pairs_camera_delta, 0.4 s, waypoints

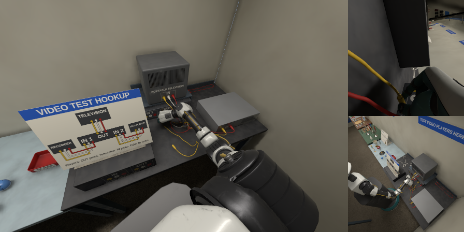R -100 30 841, -45 13 88, -85 25 -47, 0, tips 15 37 125, 16 59 126, 7 45 64, -10 41 57, -21 41 52. Base. Head -38 45. Camera 669, 1 -69 -73

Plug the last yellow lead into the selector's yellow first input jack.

position x=-16 y=-7 z=-6 rotation rx=-5.2 ry=-4.9 rz=+5.9 grip=-1 thumb thumb_x=+1 thumb_y=+8 thumb_z=-2 index index_x=+1 index_y=-7 index_z=-2 middle middle_x=+0 middle_y=+0 middle_z=+1 ring ring_x=-1 ring_y=+1 ring_z=+0 little little_x=+0 little_y=+0 little_z=+1 | base forward=+0 left=+0 turn_left=+0.0
